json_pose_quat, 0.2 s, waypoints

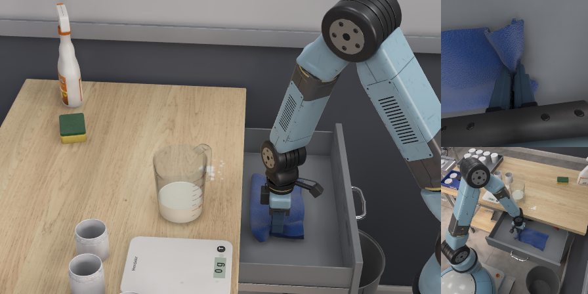R 539 -258 780, 0 0 -100, 0 100 0, 8. Camera 635 1134 1990, 3 -82 -57, -100 -5 2
{"arm": {"position": [0.539, -0.258, 0.780], "rotation": [0.001, 0.000, 1.000, -0.001], "gripper": 0.008}}

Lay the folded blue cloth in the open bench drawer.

{"arm": {"position": [0.539, -0.254, 0.779], "rotation": [0.001, -0.001, 1.000, 0.000], "gripper": 0.045}}
